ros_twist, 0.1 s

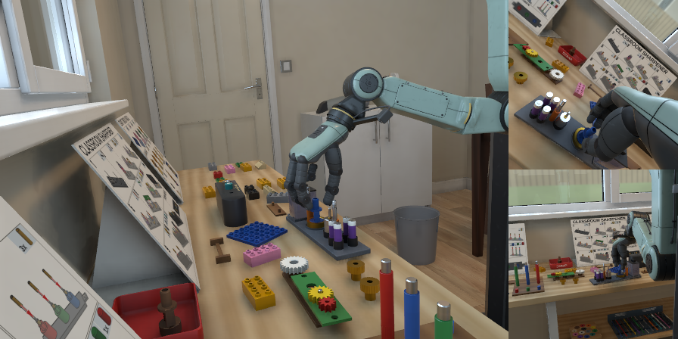R 489 -133 73, 4 -1 -100, 99 -17 4, 30, tips 20 31 149, 31 81 150, 8 81 150, -13 49 79. Base. Camera 955 542 325, -42 -88 -21, -89 45 -9

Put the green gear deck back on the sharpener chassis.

twist: {linear: {x: 0.001, y: -0.001, z: 0.032}, angular: {x: 0.00, y: 0.00, z: 0.00}}
gripper: {position: 0.031}
thumb: {thumb_x: 0.000, thumb_y: 0.000, thumb_z: 0.000}
index: {index_x: 0.000, index_y: 0.000, index_z: 0.000}
middle: {middle_x: 0.000, middle_y: 0.000, middle_z: 0.000}
ring: {ring_x: 0.000, ring_y: 0.000, ring_z: 0.000}
cmd_vel: {linear: {x: 0.000, y: 0.000}, angular: {z: 0.00}}
